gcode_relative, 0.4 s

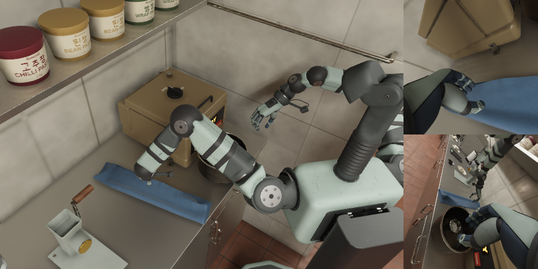R 413 90 274, -2 10 -99, -17 98 10, 28, tips 13 19 105, 17 60 105, 3 59 106, -10 60 102. L 382 536 82, 1 0 -100, -99 -11 -1, 33, tips 13 -17 105, 18 -62 105, 3 -62 105, -11 -62 102. Camera -389 519 1086, 69 -17 -71, -19 -98 5

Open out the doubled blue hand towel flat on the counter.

T1 G91 G1 X0.0 Y0.0 Z0.0 A0.0 B0.0 C0.0 S28.2
T2 G91 G1 X-49.7 Y-55.5 Z-1.9 A-0.1 B0.0 C-15.8 S33.1
